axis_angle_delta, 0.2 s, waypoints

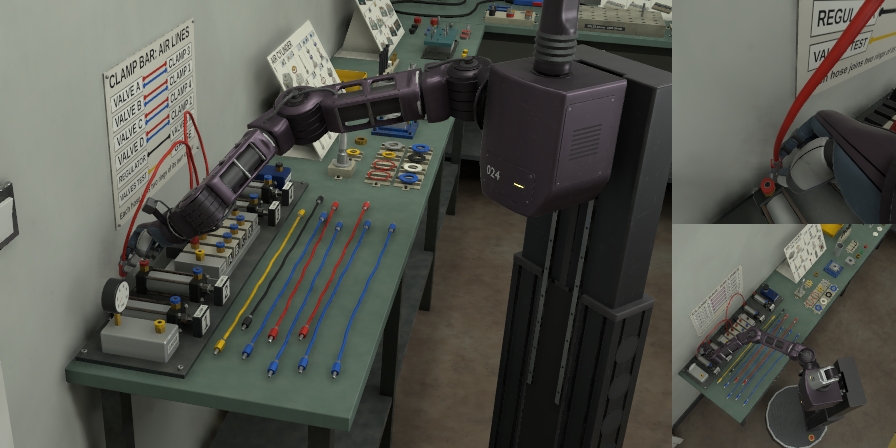R 643 -402 116, 65 -6 -76, -19 -98 -8, 1, tips 11 29 104, 15 49 105, 5 37 54, -8 33 49, -17 32 45. Base. Camera 1131 990 924, -50 -74 -45, -84 55 3

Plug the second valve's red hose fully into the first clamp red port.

position: 0.9 0.5 -0.3; rotation: 0.91 0.42 -0.02 5.9; gripper: 0.1; thumb: 0.3 1.9 -0.7; index: 0.2 -1.8 -0.8; middle: 0.0 0.0 0.0; ring: 0.0 0.0 0.0; little: 0.0 0.0 0.0
base: 0.0 0.0 0.0
